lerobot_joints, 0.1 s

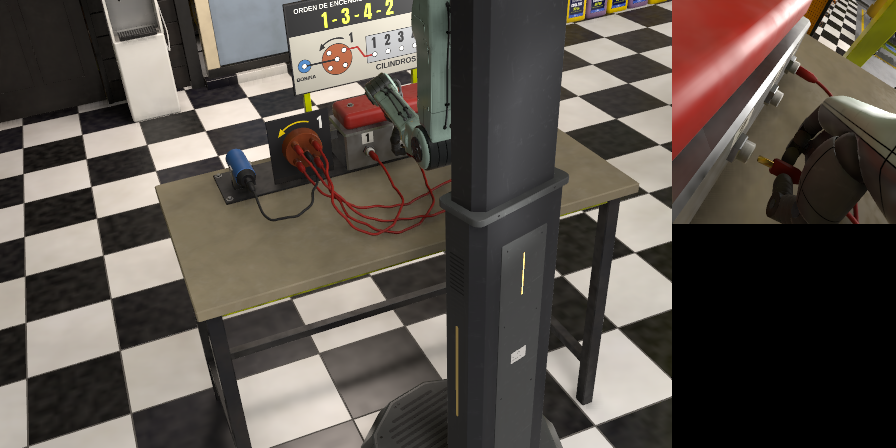R joints 16 -4 101 -29 -89 91, 439 -200 51, 17 9 -98, -27 -95 -14, 3, tips 22 39 128, 24 70 130, 8 54 76, -14 52 68. Torso joints 845. Base. Camera -1036 964 1074, 71 -43 -55, -57 -82 -9
{"j1.pos": 16.5, "j2.pos": -4.5, "j3.pos": 100.7, "j4.pos": -29.0, "j5.pos": -88.8, "j6.pos": 91.5, "grip.pos": 3, "thumb_x.pos": 22.2, "thumb_y.pos": 39.4, "thumb_z.pos": 128.2, "index_x.pos": 24.2, "index_y.pos": 70.3, "index_z.pos": 130.5, "middle_x.pos": 7.9, "middle_y.pos": 53.7, "middle_z.pos": 76.0, "ring_x.pos": -13.7, "ring_y.pos": 52.1, "ring_z.pos": 67.5, "t1.pos": 844.6, "forward.pos": 0.0, "left.pos": 0.0, "turn_left.pos": 0.0}

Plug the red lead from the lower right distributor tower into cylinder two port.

{"j1.pos": 16.5, "j2.pos": -3.2, "j3.pos": 99.5, "j4.pos": -29.0, "j5.pos": -88.7, "j6.pos": 91.4, "grip.pos": 0, "thumb_x.pos": 24.5, "thumb_y.pos": 47.5, "thumb_z.pos": 124.3, "index_x.pos": 25.3, "index_y.pos": 62.5, "index_z.pos": 126.8, "middle_x.pos": 7.9, "middle_y.pos": 53.7, "middle_z.pos": 75.9, "ring_x.pos": -13.7, "ring_y.pos": 52.2, "ring_z.pos": 67.5, "t1.pos": 844.6, "forward.pos": 0.0, "left.pos": 0.0, "turn_left.pos": 0.0}
